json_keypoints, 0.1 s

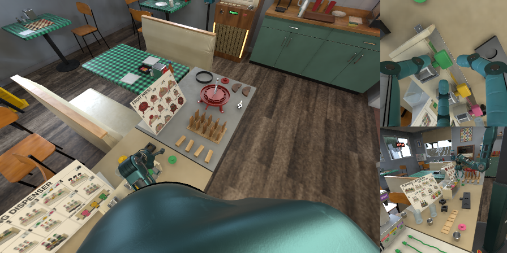R 411 52 181, -1 -1 -100, -90 44 0, 49, tips 0 -33 152, 28 16 152, -28 16 152. Base. Head -25 55. Camera 95 -31 923, 52 -24 -82, -42 -91 0
{"arm": {"points": [411.5, 52.7, 301.4, 441.5, 36.4, 181.4, 379.9, 66.8, 181.5], "thumb": [0.0, -32.7, 152.3], "index": [28.3, 16.3, 152.0], "middle": [-28.2, 16.3, 152.4]}, "base": [0.0, 0.0, 0.000], "head": [-0.438, 0.959]}

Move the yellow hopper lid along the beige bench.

{"arm": {"points": [432.9, 70.3, 324.4, 460.6, 56.6, 204.3, 403.7, 81.7, 204.4], "thumb": [0.0, -28.7, 151.3], "index": [23.3, 13.3, 151.0], "middle": [-22.2, 13.3, 150.4]}}
